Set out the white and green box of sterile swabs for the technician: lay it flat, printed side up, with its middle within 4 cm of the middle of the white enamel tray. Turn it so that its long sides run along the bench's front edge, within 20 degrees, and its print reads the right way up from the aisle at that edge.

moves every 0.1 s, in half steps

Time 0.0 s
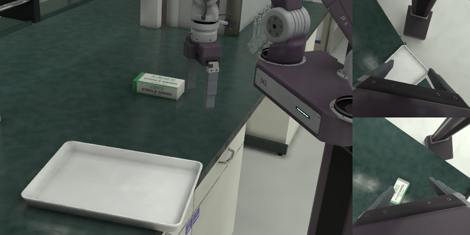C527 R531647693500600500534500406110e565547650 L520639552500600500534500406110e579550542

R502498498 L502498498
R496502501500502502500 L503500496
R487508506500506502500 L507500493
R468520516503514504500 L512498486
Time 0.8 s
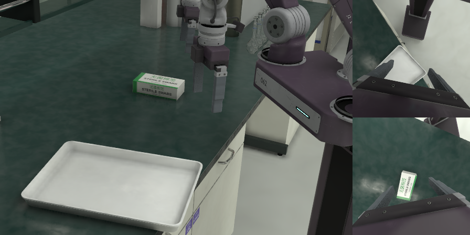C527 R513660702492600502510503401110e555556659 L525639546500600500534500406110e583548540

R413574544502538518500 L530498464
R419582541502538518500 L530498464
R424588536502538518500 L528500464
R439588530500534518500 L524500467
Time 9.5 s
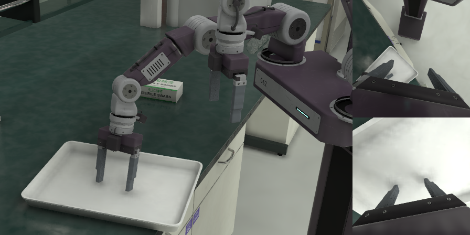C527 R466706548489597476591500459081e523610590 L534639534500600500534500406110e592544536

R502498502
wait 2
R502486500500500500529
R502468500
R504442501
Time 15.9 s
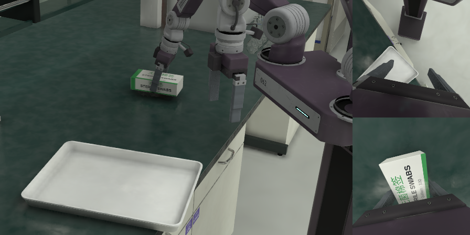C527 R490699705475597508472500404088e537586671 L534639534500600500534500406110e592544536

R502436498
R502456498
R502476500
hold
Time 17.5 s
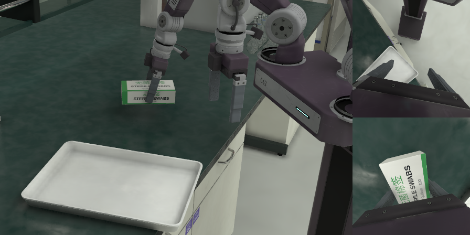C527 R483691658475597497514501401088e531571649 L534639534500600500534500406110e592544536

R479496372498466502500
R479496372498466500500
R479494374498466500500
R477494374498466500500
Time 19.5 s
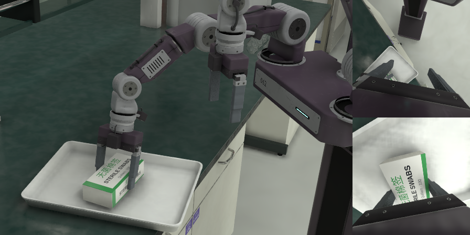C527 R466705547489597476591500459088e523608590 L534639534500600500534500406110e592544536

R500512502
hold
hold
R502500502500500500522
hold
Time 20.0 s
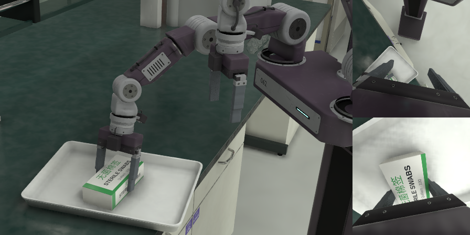C527 R466706547489597477591500459088e523610590 L534639534500600500534500406110e592544536

hold
hold
hold
hold
R502492500
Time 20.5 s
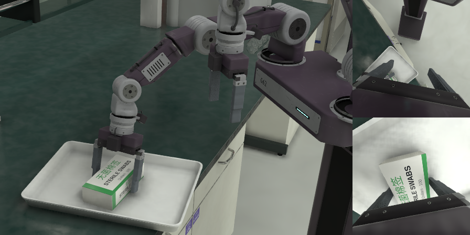C527 R466706547489597477591500459110e523610590 L534639534500600500534500406110e592544536

R502480500
R502460500
R502438502
R509418507
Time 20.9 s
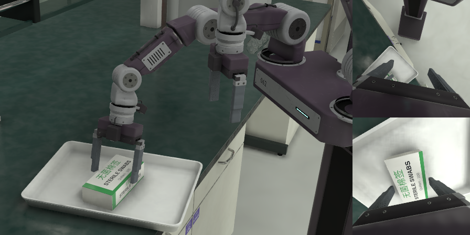C527 R466699547489597476591500459110e523603590 L534639534500600500534500406110e592544536

R522408513
R539410523
R557420533
R566434540
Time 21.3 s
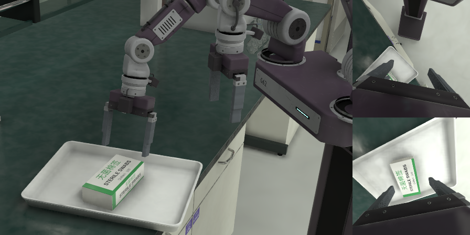C527 R474679553488596476591501459110e528580593 L534639534500600500534500406110e592544536

R566448542
R555462535
R539476523
R522488511
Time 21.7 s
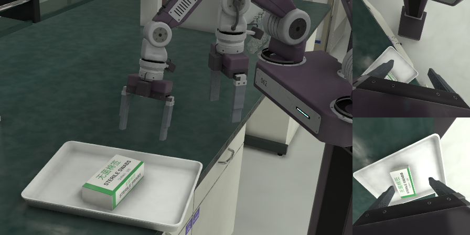C527 R484672559489596476591501459110e536566598 L534639534500600500534500406110e592544536

R511496505
hold
hold
hold
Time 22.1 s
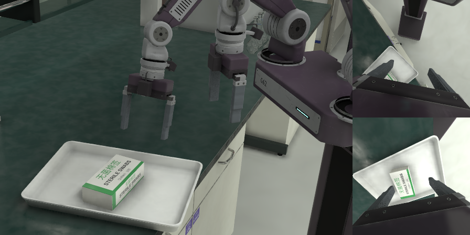C527 R485671559489597476591500459110e536565598 L534639534500600500534500406110e592544536

hold
hold
hold
hold
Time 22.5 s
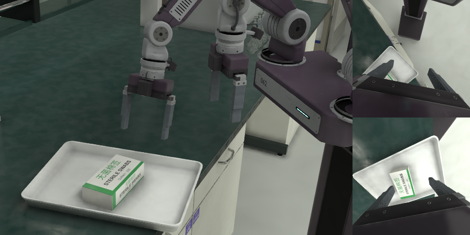C527 R485671559489597477591500459110e536566598 L534639534500600500534500406110e592544536

hold
hold
hold
hold
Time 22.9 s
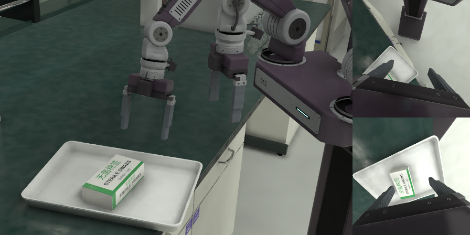C527 R485671559489597477591500459110e536566598 L534639534500600500534500406110e592544536

done
